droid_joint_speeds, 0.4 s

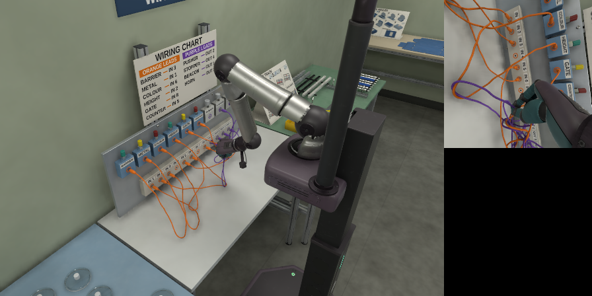R joints -5 69 -17 122 -9 -64 -28, 488 -83 122, 36 -45 -82, 84 53 8, 0, tips 16 42 125, 22 49 125, 6 43 71, -10 40 63, -21 39 57. Torso joints 932. Base. Camera -252 930 1055, 49 -66 -58, -81 -59 0

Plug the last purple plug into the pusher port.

[-0.02, -0.07, -0.02, 0.03, -0.01, 0.06, 0.00, 1.00, 0.000, 0.003, 0.002, 0.000, 0.000, 0.000, 0.000, 0.000, -0.010, 0.000, 0.000, -0.009, -0.001, 0.002, -0.008, 0.000, 0.000, 0.000, 0.000]
